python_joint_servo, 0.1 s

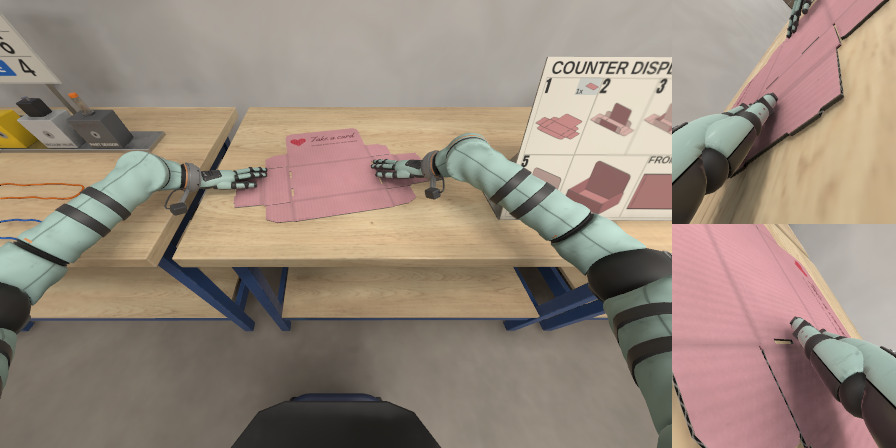R joints 67 52 -42 85 89 -60 12, 661 -160 834, 13 10 -99, 72 67 16, 27, tips 46 87 63, 22 122 80, 2 132 82. L joints 56 61 -34 80 119 -57 -29, 640 253 823, 18 -22 -96, -56 78 -29, 27, tips 46 -87 63, 22 -123 79, 2 -131 82. Torso joints 150. Base. Head 0 37. Camera 211 1 1252, 62 0 -79, 0 -100 0
right.servo_j([1.166, 0.910, -0.742, 1.486, 1.546, -1.053, 0.204])
right.gripper.move(0.027)
right.move_thumb(0.046, 0.087, 0.063)
right.move_index(0.022, 0.122, 0.080)
right.move_middle(0.002, 0.132, 0.082)
left.servo_j([0.973, 1.069, -0.599, 1.395, 2.079, -1.001, -0.511])
left.gripper.move(0.027)
left.move_thumb(0.046, -0.087, 0.063)
left.move_index(0.022, -0.123, 0.079)
left.move_middle(0.002, -0.131, 0.082)
torso.move(0.150)
base.move(0.000, 0.000, 0.000)
head.move(0.002, 0.649)

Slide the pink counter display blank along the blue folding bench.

right.servo_j([1.092, 1.003, -0.722, 1.633, 1.639, -1.077, 0.141])
right.gripper.move(0.023)
right.move_thumb(0.047, 0.087, 0.063)
right.move_index(0.022, 0.121, 0.082)
right.move_middle(0.004, 0.125, 0.089)
left.servo_j([0.893, 1.135, -0.580, 1.527, 2.087, -0.992, -0.500])
left.gripper.move(0.012)
left.move_thumb(0.046, -0.088, 0.063)
left.move_index(0.023, -0.119, 0.084)
left.move_middle(0.004, -0.126, 0.088)
